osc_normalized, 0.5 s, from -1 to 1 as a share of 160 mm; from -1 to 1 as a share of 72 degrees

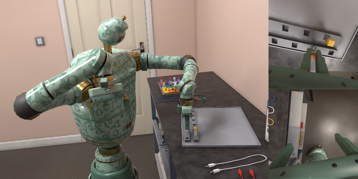R 368 -422 300, 23 -20 -95, -62 -78 1, 110. L 454 69 55, -1 -1 -100, 37 -93 0, 12. Base. Camera 887 -1104 702, -49 80 -33, 86 49 -9

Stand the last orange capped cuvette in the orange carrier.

[0.000, 0.000, 0.000, 0.000, 0.000, 0.000, -1.00, 0.001, 0.081, 0.340, 0.000, 0.000, 0.000, 1.00, 0.000, 0.000, 0.000]
